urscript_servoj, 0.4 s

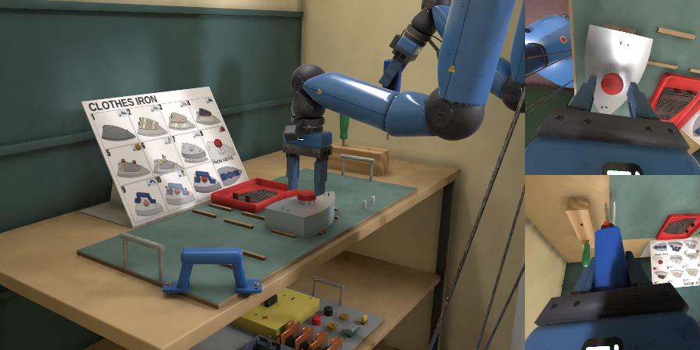R joints 17 -1 135 14 -106 -20, 463 -280 289, 50 8 -86, -17 99 0, 46. L joints -9 2 100 0 -101 -83, 442 161 94, 0 0 -100, 100 -2 0, 57. Torso joints 769. Base. Camera -165 1154 427, 57 -78 -26, -81 -59 1
servoj([0.2953, -0.0226, 2.3562, 0.2361, -1.8462, -0.3460]) # right
rq_move(130) # right
servoj([-0.1497, 0.0292, 1.7388, -0.0009, -1.7691, -1.4401]) # left
rq_move(101) # left
set_torso([0.769])
set_base([0.000, 0.000, 0.0000])

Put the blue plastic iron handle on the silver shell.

servoj([0.2944, -0.0224, 2.3597, 0.2354, -1.8492, -0.3448]) # right
rq_move(157) # right
servoj([0.0323, -0.0029, 1.8066, 0.0001, -1.8042, -1.2098]) # left
rq_move(104) # left
set_base([0.000, 0.000, -0.0001])
